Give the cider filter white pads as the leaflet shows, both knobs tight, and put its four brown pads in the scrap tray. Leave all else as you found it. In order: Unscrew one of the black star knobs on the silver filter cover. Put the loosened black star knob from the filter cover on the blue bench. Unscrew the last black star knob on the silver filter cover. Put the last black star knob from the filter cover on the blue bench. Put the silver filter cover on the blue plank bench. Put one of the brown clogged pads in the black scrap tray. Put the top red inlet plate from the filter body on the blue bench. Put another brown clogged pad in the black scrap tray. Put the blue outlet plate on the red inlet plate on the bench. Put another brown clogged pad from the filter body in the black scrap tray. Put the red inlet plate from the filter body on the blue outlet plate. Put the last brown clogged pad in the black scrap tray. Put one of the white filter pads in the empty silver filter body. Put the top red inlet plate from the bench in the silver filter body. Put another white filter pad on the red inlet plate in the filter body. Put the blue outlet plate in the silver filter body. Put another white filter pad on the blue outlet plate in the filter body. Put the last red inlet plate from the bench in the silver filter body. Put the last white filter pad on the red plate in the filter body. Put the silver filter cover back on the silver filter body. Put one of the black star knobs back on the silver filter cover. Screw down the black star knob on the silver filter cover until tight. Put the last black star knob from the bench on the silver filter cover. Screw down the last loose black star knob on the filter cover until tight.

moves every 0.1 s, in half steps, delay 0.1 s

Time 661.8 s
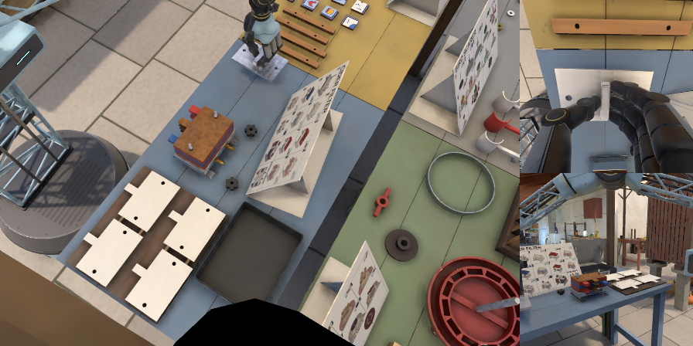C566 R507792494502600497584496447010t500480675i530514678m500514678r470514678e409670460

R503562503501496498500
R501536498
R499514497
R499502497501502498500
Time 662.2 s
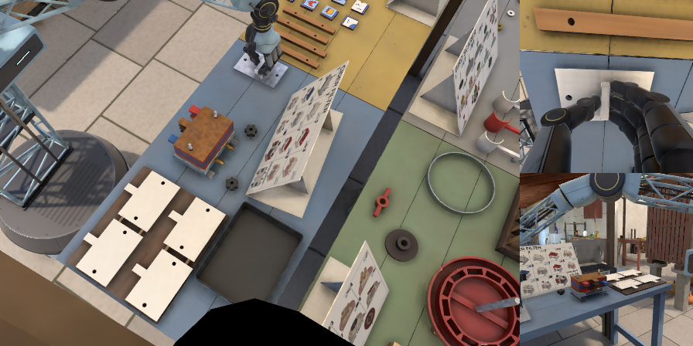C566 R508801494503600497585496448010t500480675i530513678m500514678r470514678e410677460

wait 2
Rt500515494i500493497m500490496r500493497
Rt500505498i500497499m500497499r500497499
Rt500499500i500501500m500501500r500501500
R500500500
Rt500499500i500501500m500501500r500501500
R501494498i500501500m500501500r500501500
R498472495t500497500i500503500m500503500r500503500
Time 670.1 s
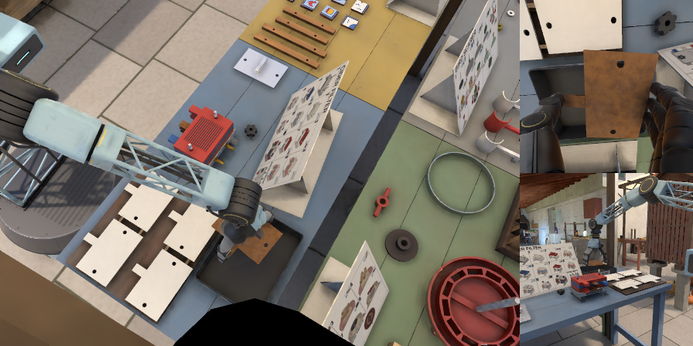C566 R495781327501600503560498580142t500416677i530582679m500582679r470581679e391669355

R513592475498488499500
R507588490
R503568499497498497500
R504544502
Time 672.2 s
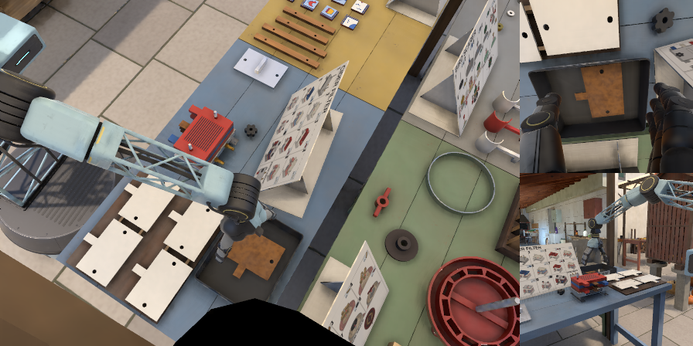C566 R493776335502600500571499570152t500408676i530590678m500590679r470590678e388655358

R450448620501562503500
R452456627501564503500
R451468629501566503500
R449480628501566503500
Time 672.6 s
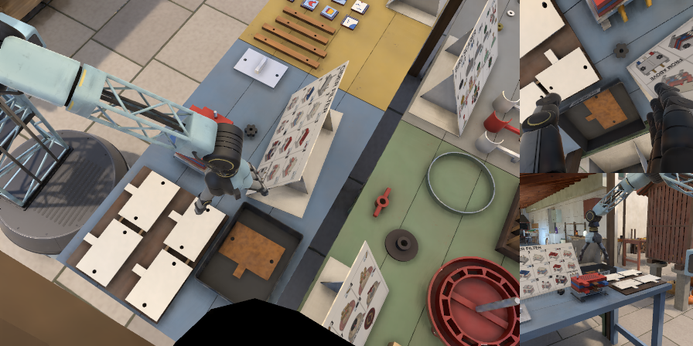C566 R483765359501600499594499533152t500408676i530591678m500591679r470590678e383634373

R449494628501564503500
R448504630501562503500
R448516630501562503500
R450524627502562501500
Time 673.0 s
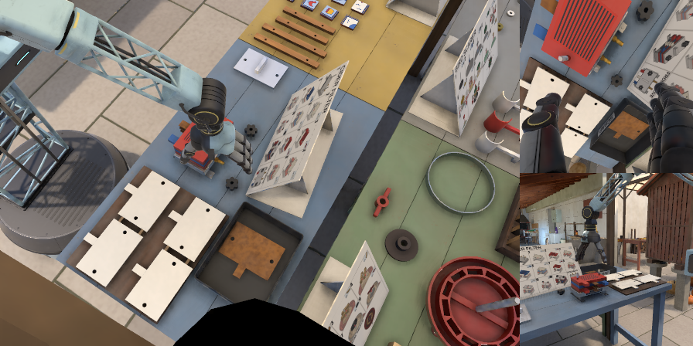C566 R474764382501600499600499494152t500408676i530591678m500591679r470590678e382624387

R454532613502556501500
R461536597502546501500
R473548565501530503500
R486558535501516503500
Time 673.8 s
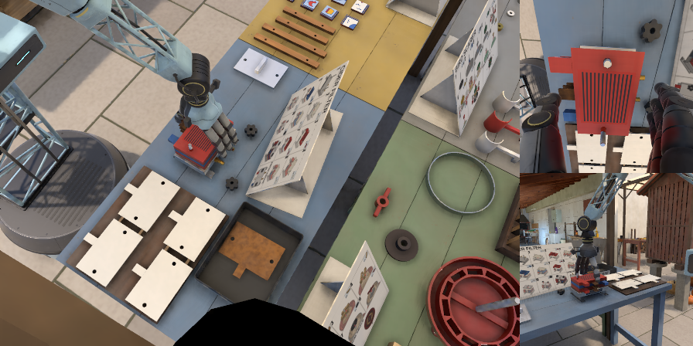C566 R462782410499600500586501449152t500408676i530591678m500591679r470590678e388625406

Re500500496
hold
hold
R498500499t500503500i500497500m500497500r500497500
Rt500507500i500493500m500493500r500494500
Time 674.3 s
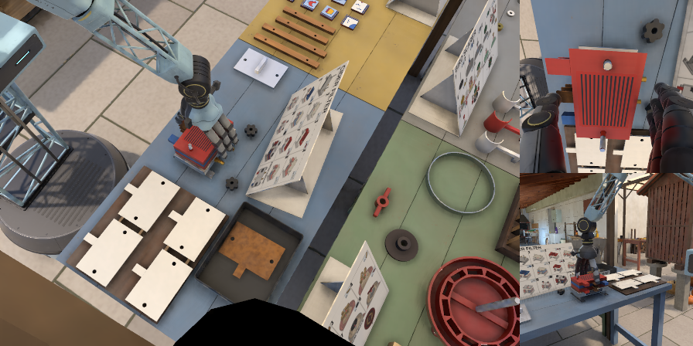C566 R463782410499600500586501449152t500407676i530591678m500591679r470590678e388625405

R499500497t500510500i500491499m500491499r500491500
Rt500511500i500490499m500490499r500490500
Rt500510500i500490499m500490499r500489499
Rt500509500i500490500m500490500r500489500
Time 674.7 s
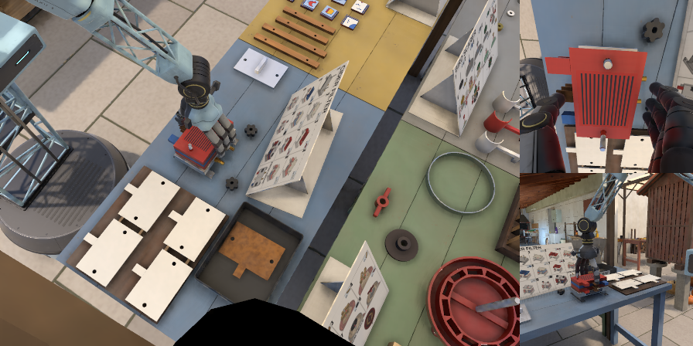C566 R462782410499600500586501449141t500416676i530580678m500580678r470581679e388625405

Rt500508500i500489500m500490500r500490500
R500502500t500508500i500489500m500489500r500490500
Rt500508500i500488500m500489500r500489500
Rt500509500i500489500m500489500r500489500
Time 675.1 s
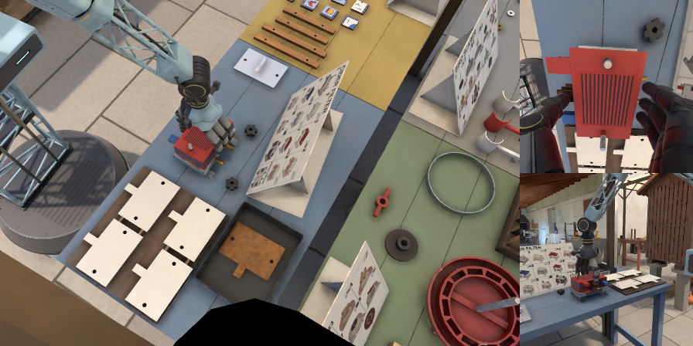C566 R462782410499600501586501448118t500424676i530566678m500566678r470566678e388625405

Rt500510500i500495500m500495500r500495500
Rt500511500i500501500m500501500r500501500
Rt500508500
Rt500506501i500494500m500494500r500495500
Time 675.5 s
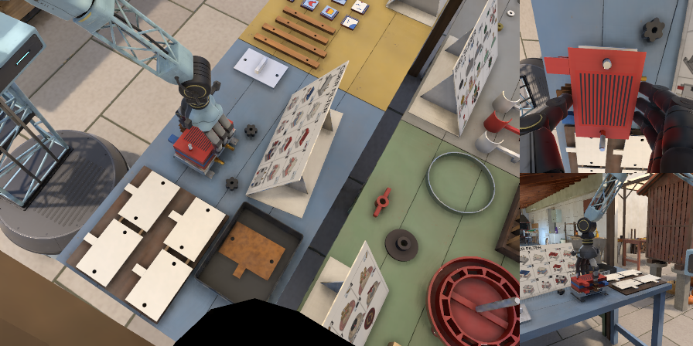C566 R462782410499600501586501448107t500431675i530562678m500562678r470562678e388625405

Rt500513502i500487500m500487500r500488500
Rt500521501i500483500m500484500r500484500
Ri500486500r500487500
Rt500525500i500484500m500484500r500485500
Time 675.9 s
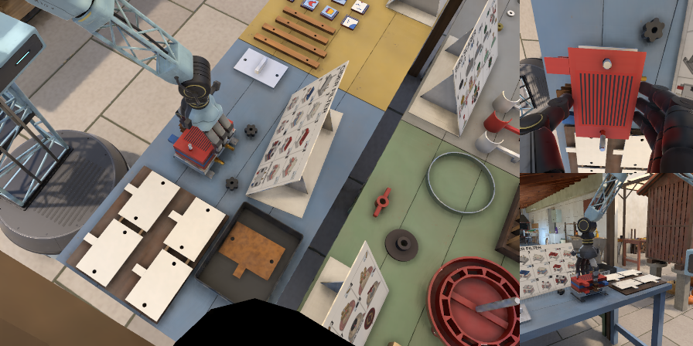C566 R463782410499600501586501448104t500432676i530559678m500559678r470559678e388625405

hold
R497498501
R497488501
R498472499
R500448500
R500432500
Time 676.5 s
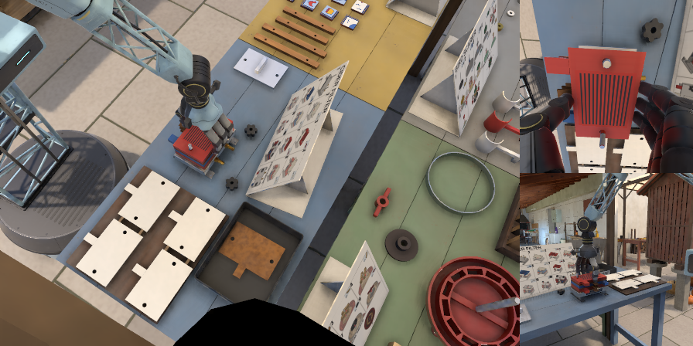C566 R463779410499600500586501448104t500432676i530559678m500559678r470559678e386622405

R499434502
R499448502t500524500i500486499m500486499r500487499
R499470502
R502486501
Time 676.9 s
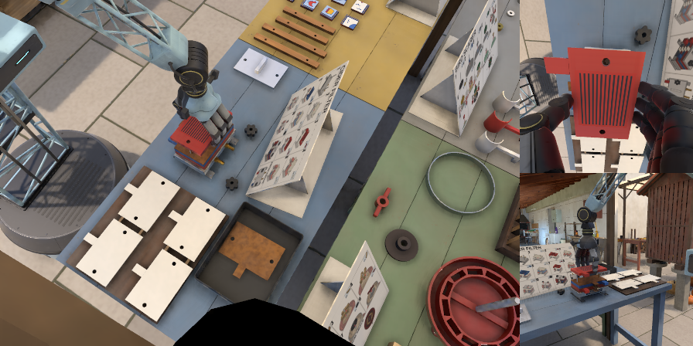C566 R462767410499600500586501448104t500431676i530559678m500559678r470558678e380616406

Rt500523501i500487500m500488500r500488500
Rt500522501i500488500r500489500
Rm500489500
R508494517t500521501i500489500r500490500
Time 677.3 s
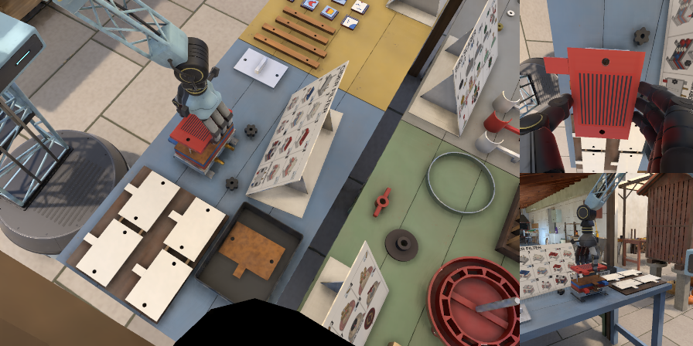C566 R463767410499600500586501448104t500431676i530558678m500558678r470558678e381616406

R522486545t500520501m500490500
R539478579
R554476605
R561482617
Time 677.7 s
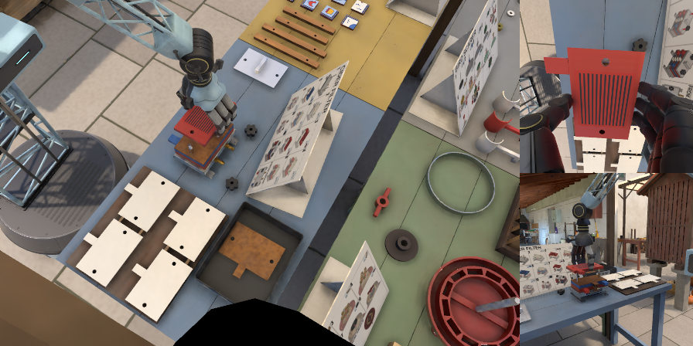C566 R468764421499600500586501448105t500431676i530559678m500558678r470558678e383618413

R561496617
R555516608
R547538591502498501500e546556540
R538564576e551564534
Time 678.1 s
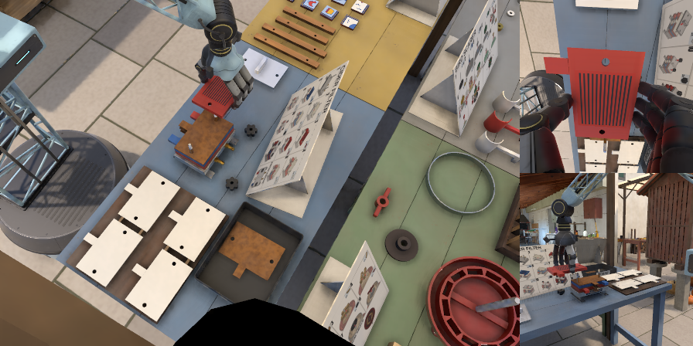C566 R480764443499600500586501448105t500431676i530559678m500558678r470558678e392627425

R531590562e553574533
R525606553e551578534
R519614541e549582528
R515610526e541576521
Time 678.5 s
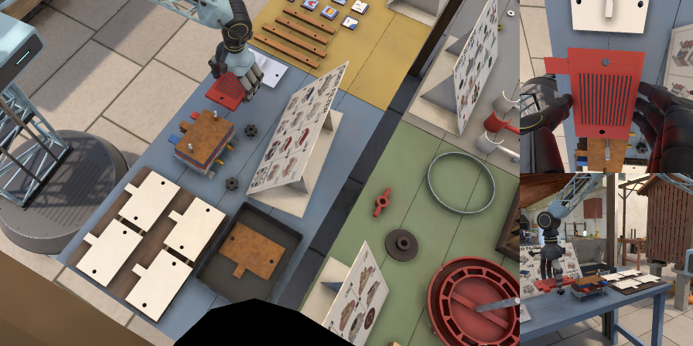C566 R486783456497600501586503449105t500431676i530559678m500558678r470558678e402643432

R509600515
R504580506
R501552498
R500528496
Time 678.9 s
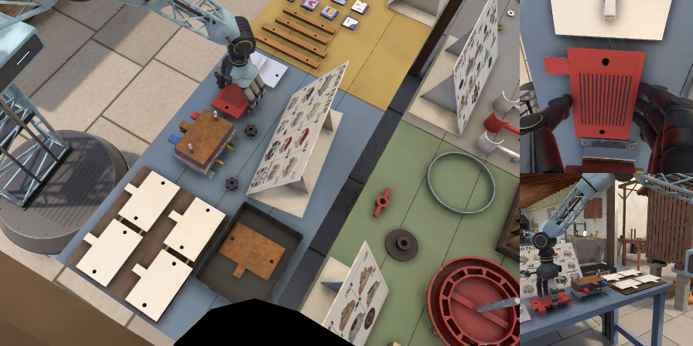C566 R488802460498600501586502449105t500431676i530559678m500558678r470558678e408655434

R499510497
hold
hold
Rt500510501i500495500m500495500r500495500
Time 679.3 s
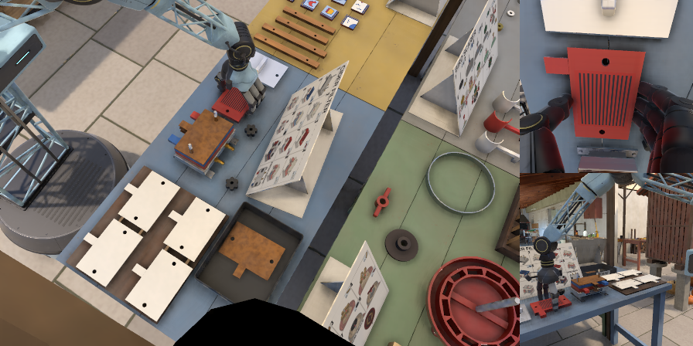C566 R488804459499600500586501449105t500430676i530558678m500558678r470558678e408655435

R498500499t500501500i500500501m500500501r500500501
Rt500499500i500501500m500501500r500501500
R498494499i500501500m500501500r500501500
R499466497t500499500i500501500m500501500r500501500
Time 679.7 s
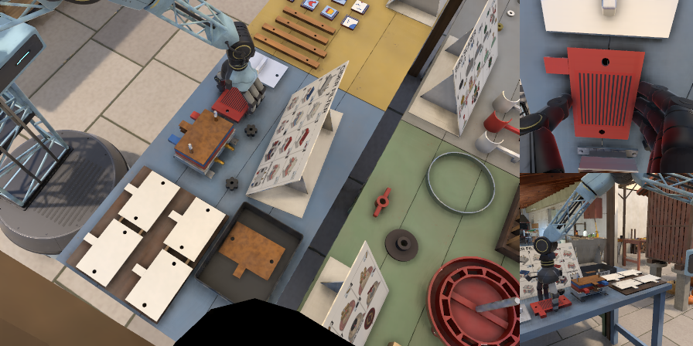C566 R488804459499600501586501449108t500428675i530560678m500560678r470559678e408655434

R496434494i500501500m500501500r500501500
R488412482t500497500i500506500m500506500r500506500
R476414465t500496500i500509500m500509500r500509500
R463424440t500494500i500511500m500511500r500512500
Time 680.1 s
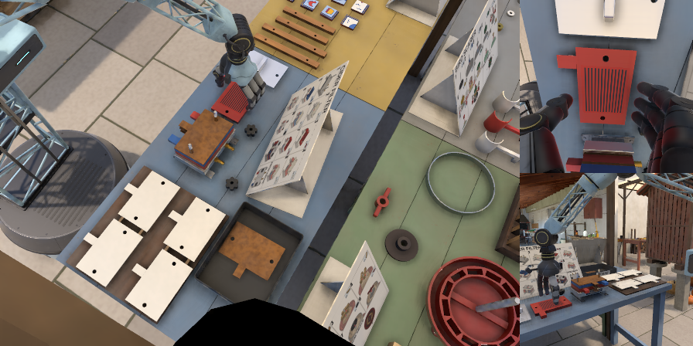C566 R487793458499600501586501449110t500428675i530561678m500561678r470561678e404647433

R450434421498500499500t500491500i500511500m500512500r500512500
R437448401i500511500m500512500r500512500
R430462392498500499500t500491501i500511500m500511500r500511500
R428474387t500493501i500509500m500511500r500511500e453442435
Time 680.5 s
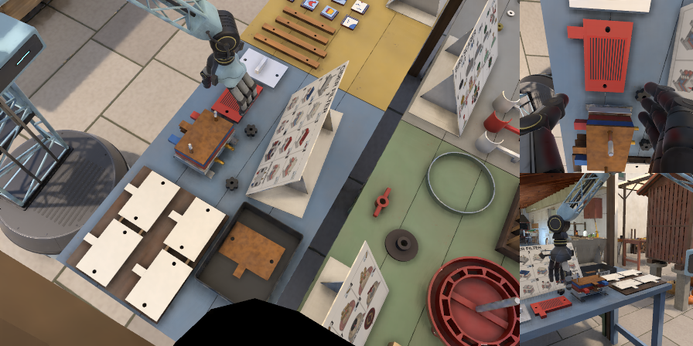C566 R476778440500600500586500449135t500419676i530577678m500577678r470577678e392628421

R430482387498502499500t500491501i500512500m500510500r500510500e454450436
R436492399m500508500r500508500
R446506415
R464526442t500497499i500501500
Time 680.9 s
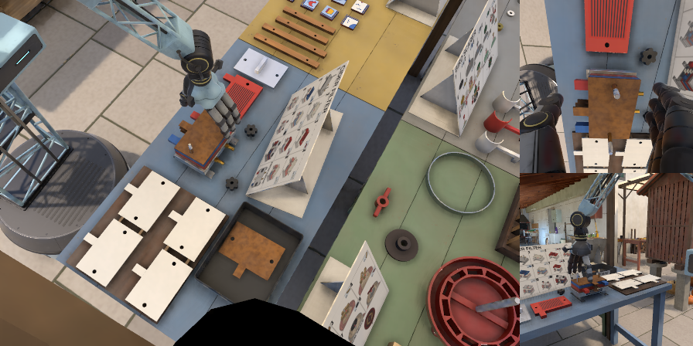C566 R462776419502600499586498448152t500409676i530590678m500590678r470590678e384619410

R480542467
R491546485
R498538495498500499500t500499500
R500522500
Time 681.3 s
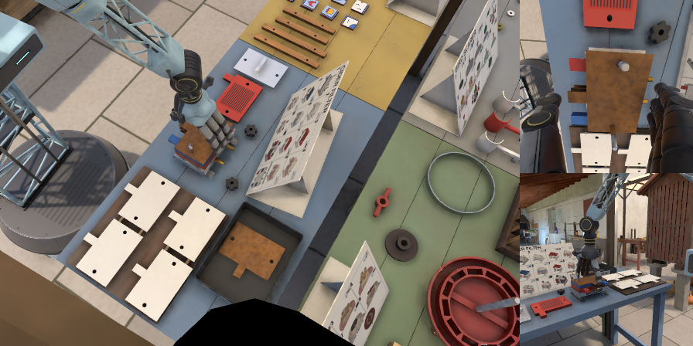C566 R458783412501600499586499448152t500408676i530590678m500591678r470591678e387623408

hold
hold
hold
hold
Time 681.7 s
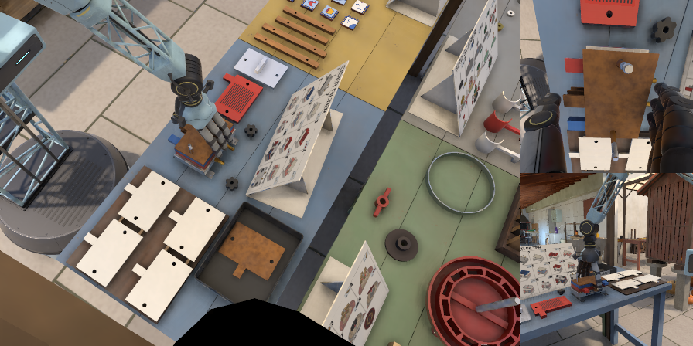C566 R458785413502600499586498448152t500407676i530590678m500591678r470591678e388624408

Rt500504500i500497500m500496500r500496500
R498498499t500507500i500493500m500493500r500493500
Rt500510500i500490500m500490500r500490500
R500498500t500510499i500490499m500490499r500490499
Rt500503501i500501500m500501500r500501500
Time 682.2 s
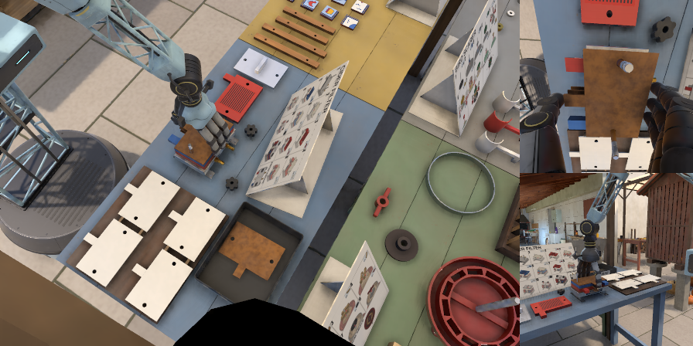C566 R458785412502600499586498448143t500415676i530581678m500581678r470581678e388623408

Rt500502502i500501501m500501501r500502501
Rt500507504i500499502m500499502r500499502
Rt500508503i500496502m500496502r500496502
Rt500509502i500495501m500495501r500495501
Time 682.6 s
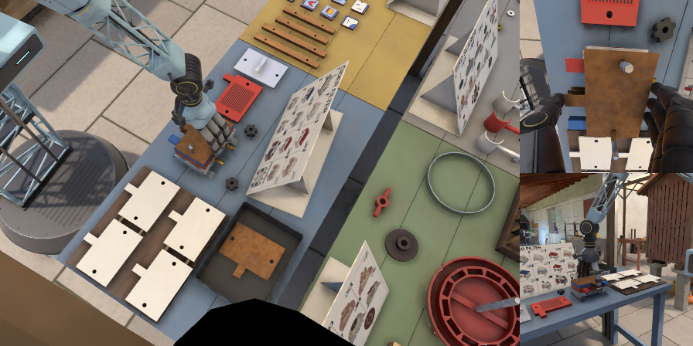C566 R458785413502600499586498448143t500417677i530583679m500583679r470582679e388623408

R500498500i500495501m500495501
R500486500
R500468500
R498446499
R498436499
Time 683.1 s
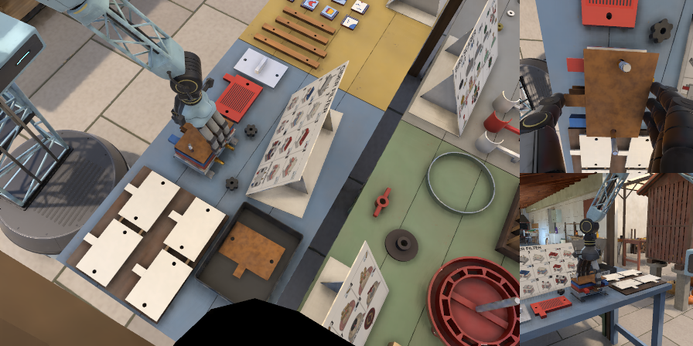C566 R458781413502600499586498448142t500417677i530582679m500582679r470582679e384620408

R500436500
R500448500
R501468498
hold
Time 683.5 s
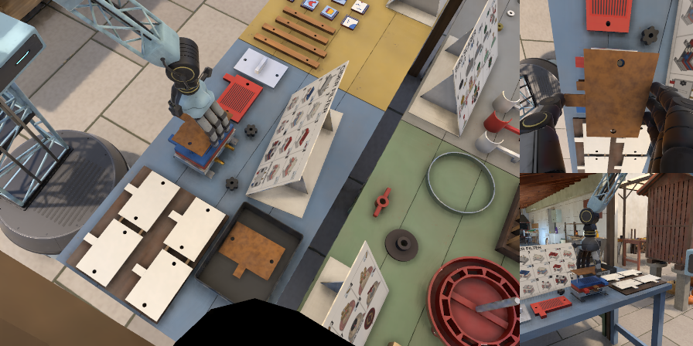C566 R458770413502600499586498448142t500417677i530582679m500582679r470582679e380615409

R500500500
hold
hold
R514490469500486500500
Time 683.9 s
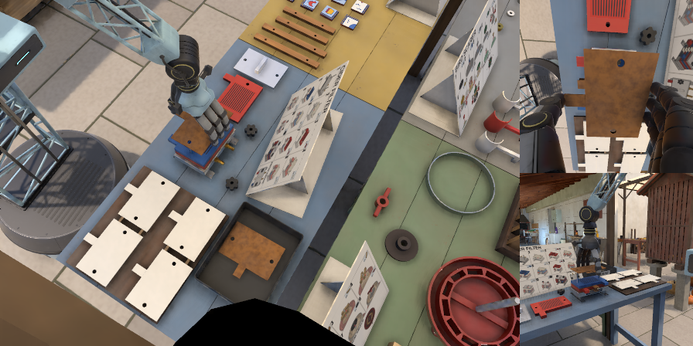C566 R458769413502600499586498448142t500417677i530582679m500582679r470582679e379614409

R529480434500470500500
R544470397500456500500
R551466382500450500500
R554464375500446500500
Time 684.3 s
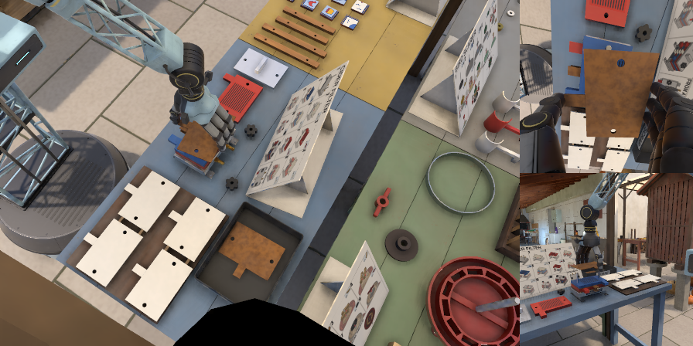C566 R465764398502600499595498469142t500417677i530582679m500582679r470582679e379617396

R556464371500444500500
R556466370500444500500
R556470370500442500500e502552409
R556482370501440498500
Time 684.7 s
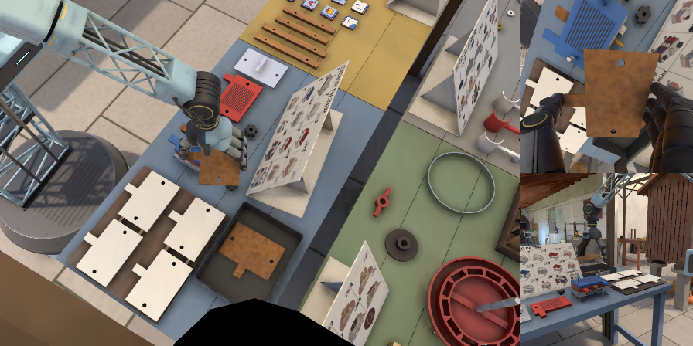C566 R476757373501600500600499508142t500417677i530582679m500582679r470582679e379626378

R556496370501440498500
R556518376500440500500
R552538383498440499500
R546562393498442499500
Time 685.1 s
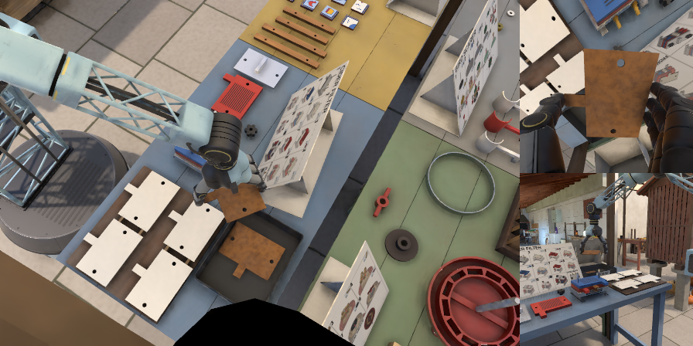C566 R487757347501600501587499549142t500417677i530582679m500582679r470582679e384644362

R539580403499446497500
R534598419499452497500
R530608432499458497500
R522610451498468499500
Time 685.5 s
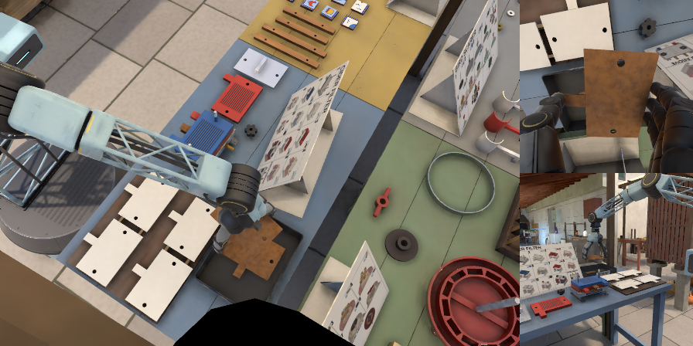C566 R495774328501600502564498577142t500417677i530582679m500582679r470582679e390668354

R517606466498476499500
R512600483499486497500
R506592492497492497500
R503570497
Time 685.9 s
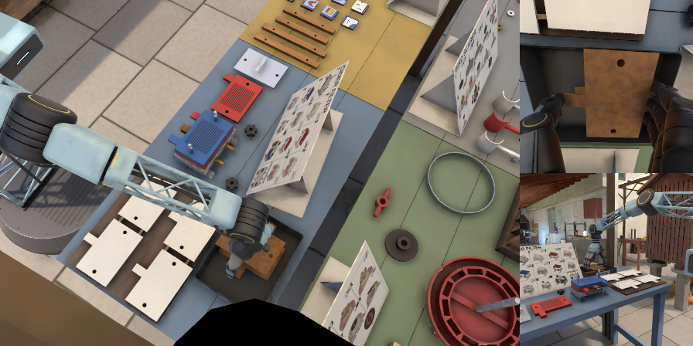C566 R498795321500600503551497586142t500417677i530582679m500582679r470582679e395687353

R502546501
R501522503
hold
Rt500509502i500495501m500495501r500495501
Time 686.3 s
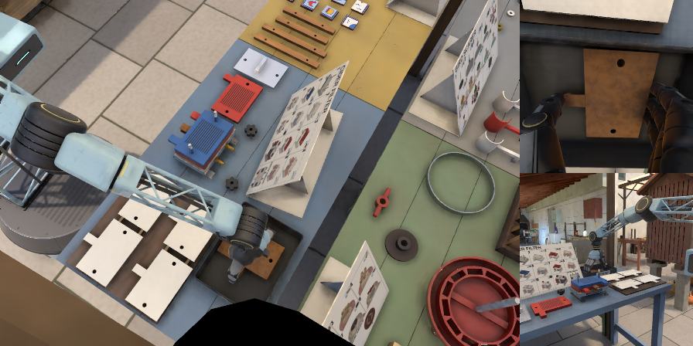C566 R498803321501600501550498586142t500416677i530582679m500582679r470582679e396690354

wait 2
Rt500505501i500498500m500498500r500498500
R500500500t500501500i500501500m500501500r500501500
Rt500500501
R500492500t500499500i500501500m500501500r500501500
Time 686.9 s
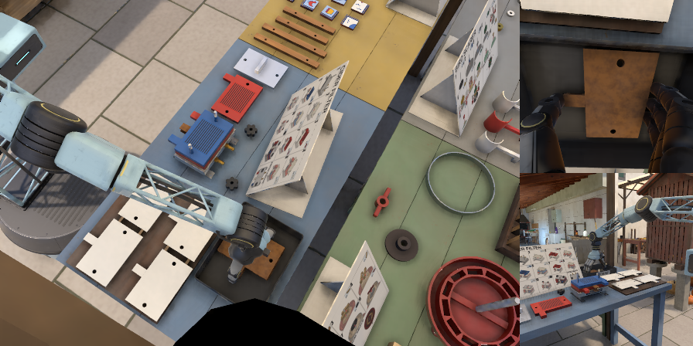C566 R498803321501600501550499586144t500415676i530583678m500583678r470583679e396690354

R499466502502502501500i500501501m500501501r500501501
R497434507502504501500t500499500
R490408528500514500500t500495500i500505500m500505500r500505500e477412496
R482400551500526500500t500494500i500505499m500505499r500505499
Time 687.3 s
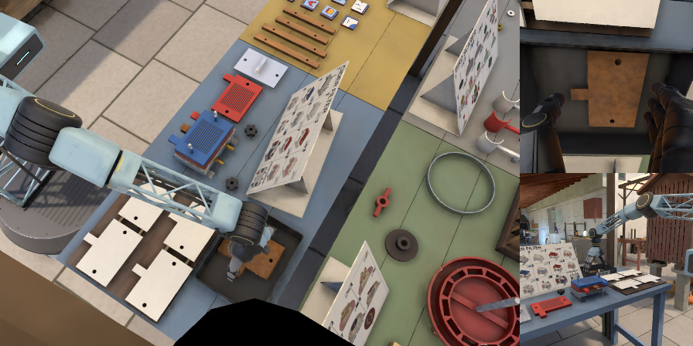C566 R497792323501600501554498584148t500413677i530585679m500585679r470585679e394681353

R472406573500538500500t500494499i500505499m500505499r500505499
R466416586499548502500
R460424598501554503500
R459426606501556503500t500499500r500501500
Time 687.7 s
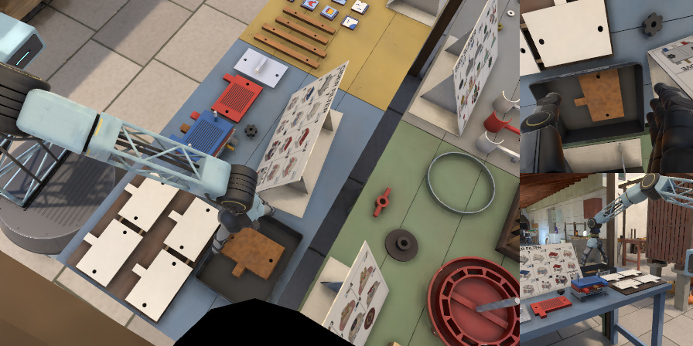C566 R491775339502600500577499563152t500408676i530590678m500590678r470590678e388655359

R456434614502558501500
R452442621501562503500
R451460625501564503500
R450476627501564503500
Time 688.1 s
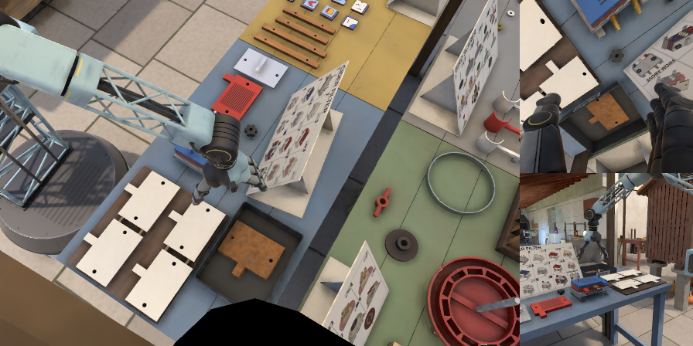C566 R481763363502600499597499525152t500407676i530590678m500590678r470591678e383633374

R450498627501562503500
R450516627501560503500
R451534625503560503500
R451542623503558503500
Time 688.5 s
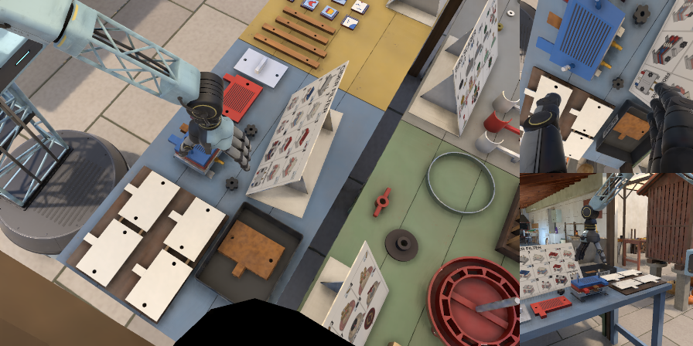C566 R471766389500600500598500482152t500407676i530590678m500590678r470591678e382622391

R455548611501552503500
R460554598500546500500e516498562
R472562568500532500500
R484566536502518501500
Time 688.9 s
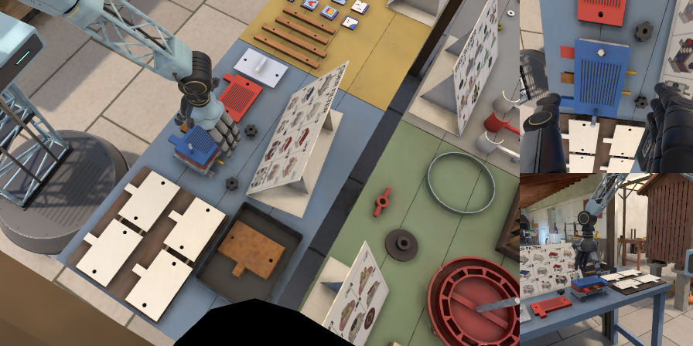C566 R463776408500600500587500451152t500407676i530590678m500590678r470591678e385622404

R492560512
R498548504
R497526501500500500500
R500510500
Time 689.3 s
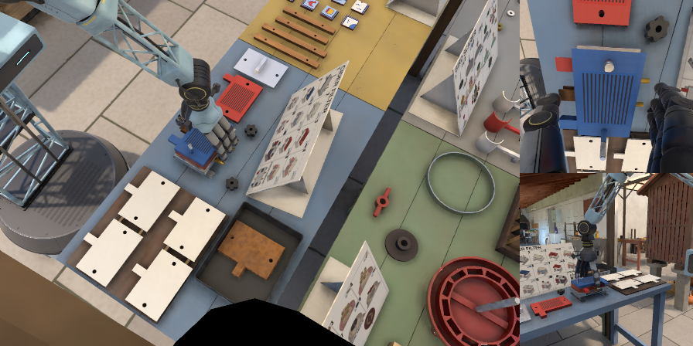C566 R462786410499600500586501449152t500407676i530590678m500590678r470591678e390627405

hold
hold
Rt500501500i500499500m500499500r500499500
R499500497t500505500i500495500m500495500r500495500
Rt500508500i500492500m500492500r500492500
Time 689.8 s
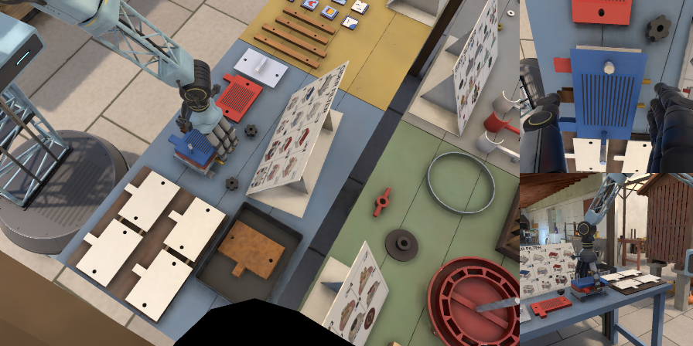C566 R462787410499600500586501448152t500408676i530589678m500589678r470590678e390627405

Rt500510500i500490500m500490500r500490500
Rt500511500i500490500m500490500r500490500
Rt500510500i500489500m500490500r500490500
Rt500504501i500489500m500489500r500489500
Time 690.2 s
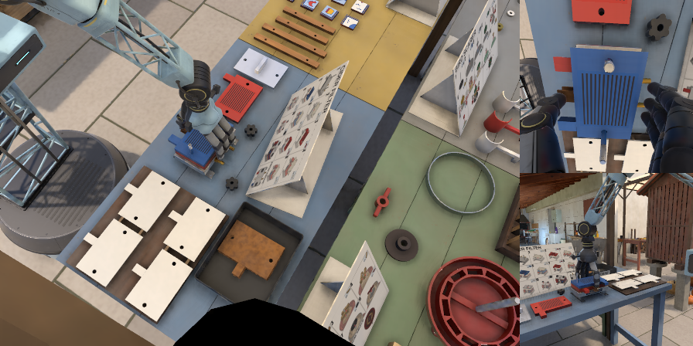C566 R462787410499600500586501449136t500418676i530577678m500577678r470577679e390627405

Rt500496500i500489499m500489499r500490499
Ri500489500m500489500r500490500
Ri500489500m500489500r500490500
Rt500498500i500494500m500494500r500495500
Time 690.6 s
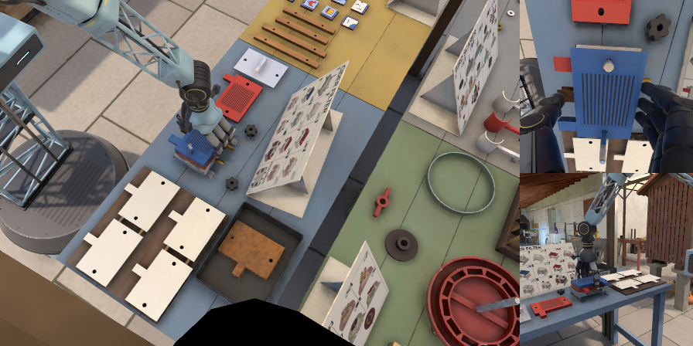C566 R462787410499600500586501448125t500414676i530563678m500563678r470564678e390627405

Ri500501500m500495500r500496500
Rm500501500r500495500
hold
Rt500513501i500496500m500497500r500498500
Rt500521502i500491500m500492500r500494500
Rt500528502i500487500m500487500r500489500
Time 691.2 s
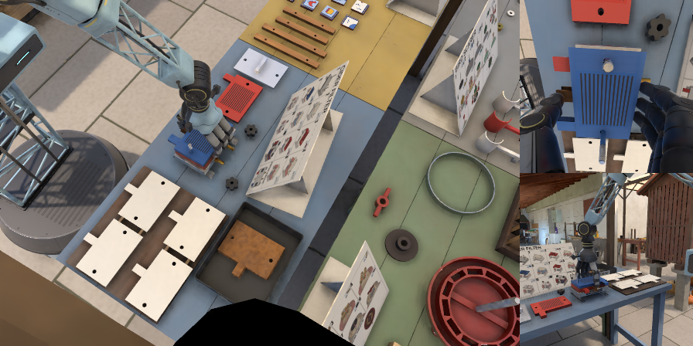C566 R462787410499600500586501449120t500418676i530562678m500562678r470561678e390627405

Rt500525502i500487500m500487500r500488500
Rt500522501i500484500m500484500r500485500
R497500503t500521500i500483500m500483500r500484500
R497490503m500483499r500484499
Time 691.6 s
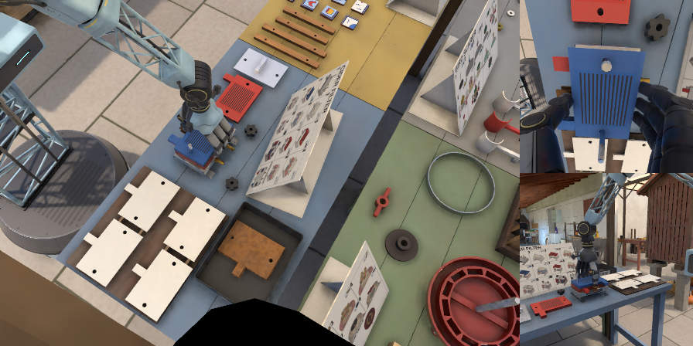C566 R463786410499600501586502449105t500431677i530559678m500559678r470559678e390628404

R497476503t500521500
R497454503i500484499
R497438503
R495432502
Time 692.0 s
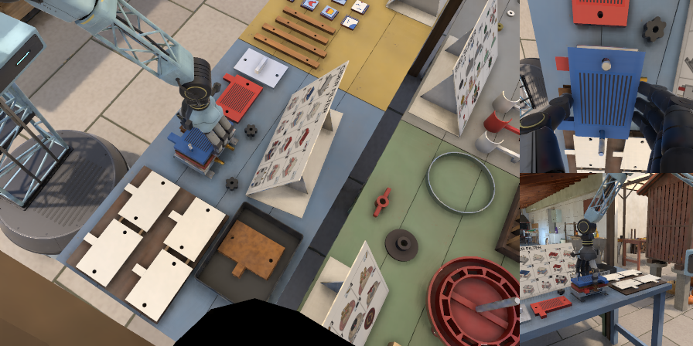C566 R463781410499600500586501449104t500431677i530558678m500558678r470558678e387623405

R495432502
R495442502t500520501i500486500m500485500r500486500
R497452503
R497472503t500519501m500486500r500487500
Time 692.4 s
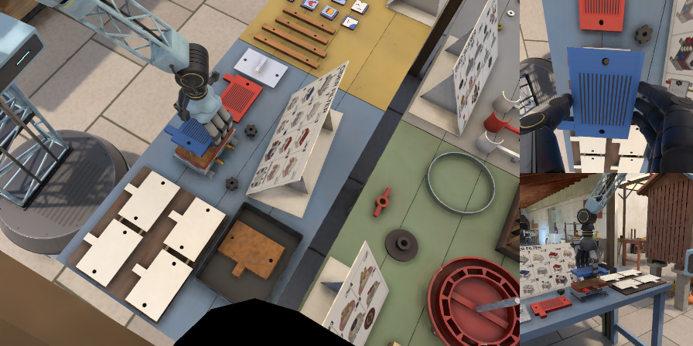C566 R462769410499600500586501448104t500430677i530558678m500557678r470557678e381617406

Rt500519501i500488500m500488500r500489500
R500498500t500519501
Rt500518501i500489500m500489500r500490500
hold
